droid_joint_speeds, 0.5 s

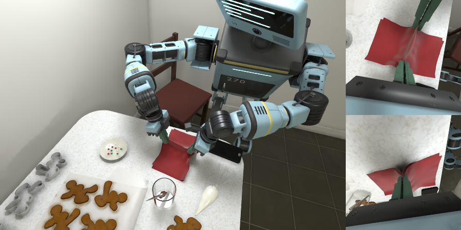R joints 125 63 -93 101 105 -72 -47, 536 -291 55, 5 37 -93, -99 14 0, 3. L joints 129 -7 -100 61 -71 61 -27, 554 -176 56, -1 -41 -91, -100 2 0, 3. Torso joints 277. Camera 1030 -127 722, -68 -19 -70, -30 95 4

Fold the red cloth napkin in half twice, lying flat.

[0.14, -0.03, 0.08, -0.04, 0.13, -0.23, -0.13, 0.97, 0.15, 0.06, 0.08, 0.13, 0.05, 0.08, 0.13, 0.97, 0.000]
